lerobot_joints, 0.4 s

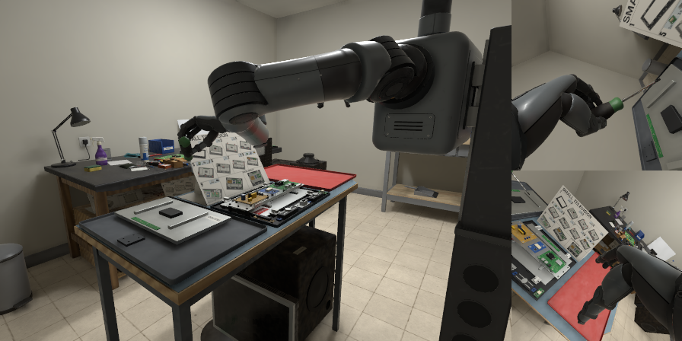R joints 5 85 23 113 -89 81 -172, 466 -310 383, 0 0 -100, 96 28 0, 96, tips 17 -13 122, 29 106 123, 6 107 125, -18 107 121. L joints 50 71 -69 117 0 -92 72, 612 329 258, 28 67 -69, -87 -12 -47, 24, tips 17 -26 123, 25 -67 125, 6 -68 125, -14 -62 121. Torso joints 742. Base. Camera -131 809 370, 67 -71 -22, -73 -69 -1
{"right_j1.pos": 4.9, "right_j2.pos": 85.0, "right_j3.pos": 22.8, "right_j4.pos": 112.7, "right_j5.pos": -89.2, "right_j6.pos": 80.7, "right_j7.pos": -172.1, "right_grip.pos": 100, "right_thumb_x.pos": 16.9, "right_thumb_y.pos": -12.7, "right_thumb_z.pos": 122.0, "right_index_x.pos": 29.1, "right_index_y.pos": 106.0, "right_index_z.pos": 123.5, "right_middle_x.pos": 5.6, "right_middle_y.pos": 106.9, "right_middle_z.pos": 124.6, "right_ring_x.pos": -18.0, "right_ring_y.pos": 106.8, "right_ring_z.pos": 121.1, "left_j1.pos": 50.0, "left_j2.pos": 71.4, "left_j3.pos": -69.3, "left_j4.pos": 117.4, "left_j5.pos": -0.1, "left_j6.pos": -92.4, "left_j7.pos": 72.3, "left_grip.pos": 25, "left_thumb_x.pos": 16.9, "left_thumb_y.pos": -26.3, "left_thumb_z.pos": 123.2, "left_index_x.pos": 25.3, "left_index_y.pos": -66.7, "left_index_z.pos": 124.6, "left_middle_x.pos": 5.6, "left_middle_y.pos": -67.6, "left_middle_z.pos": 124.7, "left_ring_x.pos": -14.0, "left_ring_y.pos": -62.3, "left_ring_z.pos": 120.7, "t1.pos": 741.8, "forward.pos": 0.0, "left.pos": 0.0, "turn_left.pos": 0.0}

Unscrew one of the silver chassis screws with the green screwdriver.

{"right_j1.pos": 4.8, "right_j2.pos": 84.9, "right_j3.pos": 22.8, "right_j4.pos": 112.7, "right_j5.pos": -89.3, "right_j6.pos": 80.7, "right_j7.pos": -172.2, "right_grip.pos": 100, "right_thumb_x.pos": 16.8, "right_thumb_y.pos": -12.6, "right_thumb_z.pos": 122.0, "right_index_x.pos": 29.1, "right_index_y.pos": 105.9, "right_index_z.pos": 123.5, "right_middle_x.pos": 5.6, "right_middle_y.pos": 106.9, "right_middle_z.pos": 124.6, "right_ring_x.pos": -18.0, "right_ring_y.pos": 106.8, "right_ring_z.pos": 121.1, "left_j1.pos": 50.1, "left_j2.pos": 73.0, "left_j3.pos": -73.8, "left_j4.pos": 123.6, "left_j5.pos": -6.7, "left_j6.pos": -89.5, "left_j7.pos": 63.4, "left_grip.pos": 10, "left_thumb_x.pos": 20.8, "left_thumb_y.pos": -61.6, "left_thumb_z.pos": 108.3, "left_index_x.pos": 23.3, "left_index_y.pos": -45.0, "left_index_z.pos": 116.6, "left_middle_x.pos": 5.6, "left_middle_y.pos": -54.6, "left_middle_z.pos": 119.7, "left_ring_x.pos": -13.9, "left_ring_y.pos": -57.7, "left_ring_z.pos": 119.1, "t1.pos": 741.9, "forward.pos": 0.0, "left.pos": 0.0, "turn_left.pos": 0.0}
